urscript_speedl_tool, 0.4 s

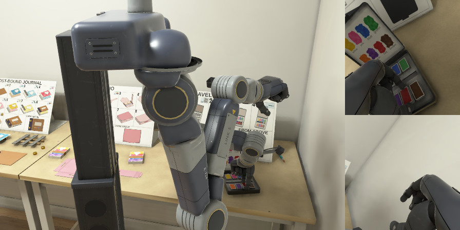R 291 299 812, 47 79 38, 61 -61 50, 25, tips 15 19 125, 15 75 125, 6 43 74, -10 40 66, -22 39 59. L 271 671 948, 1 99 -11, 7 -11 -99, 16, tips 15 -25 124, 15 -67 125, 7 -45 63, -10 -43 56, -22 -41 51. Base. Camera 695, -1 37 93, 100 2 0

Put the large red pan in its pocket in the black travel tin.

speedl(in_tool([0.000, 0.000, 0.000, 0.00, 0.00, 0.00]), a=5) # right
rq_move(188) # right
set_thumb([0.000, 0.000, 0.000]) # right
set_index([0.000, 0.000, 0.000]) # right
set_middle([0.000, 0.000, 0.000]) # right
set_ring([0.000, 0.000, 0.000]) # right
set_little([0.000, 0.000, 0.000]) # right
speedl(in_tool([0.000, -0.001, 0.001, 0.00, 0.00, 0.00]), a=5) # left
rq_move(203) # left
set_thumb([-0.003, 0.030, 0.005]) # left
set_index([-0.005, -0.031, 0.005]) # left
set_middle([0.000, 0.000, 0.000]) # left
set_ring([0.000, 0.000, 0.000]) # left
set_little([0.000, 0.000, 0.000]) # left
set_base([0.000, 0.000, 0.000])
